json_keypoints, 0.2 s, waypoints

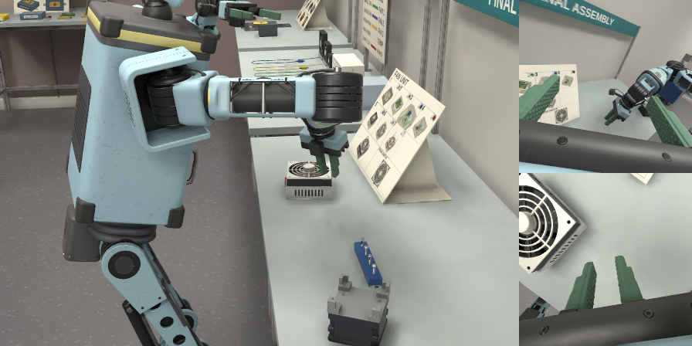R 432 -132 121, 25 19 -95, 56 -83 -2, 26. L 386 217 461, 49 -87 -7, -86 -49 14, 110. Base. Camera -220 -1513 756, 29 87 -39, 94 -33 -2
{"right": {"points": [401.8, -154.9, 235.3, 419.6, -113.4, 121.8, 445.0, -151.3, 121.1]}, "left": {"points": [326.9, 321.0, 469.2, 329.9, 184.5, 469.7, 441.5, 248.8, 452.1]}, "base": [0.0, 0.0, 0.000]}

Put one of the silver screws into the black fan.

{"right": {"points": [402.3, -205.4, 234.8, 419.2, -174.1, 118.0, 434.6, -217.0, 117.6]}, "left": {"points": [327.2, 320.6, 468.8, 330.2, 184.2, 469.3, 441.7, 248.5, 451.5]}, "base": [0.0, -0.1, 0.000]}
